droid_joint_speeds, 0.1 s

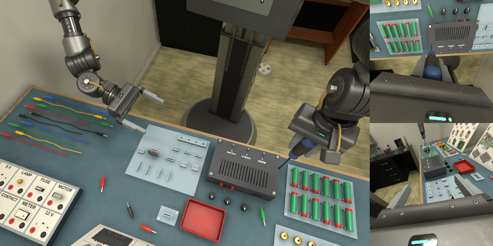R joints 81 39 -123 91 12 40 -113, 512 -85 164, -11 96 -26, 99 11 0, 110. L joints 120 47 -122 122 -72 13 -23, 449 328 243, 0 0 -100, -9 -100 0, 29. Torso joints 779. Base. Camera 777 200 719, -45 -28 -85, -50 86 -2

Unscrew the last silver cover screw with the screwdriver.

[0.00, 0.00, 0.00, 0.01, 0.00, -0.01, 0.00, 0.00, 0.02, 0.06, 0.02, 0.21, -0.01, -0.07, -0.55, 1.00, 0.000, 0.000, 0.000, 0.00]
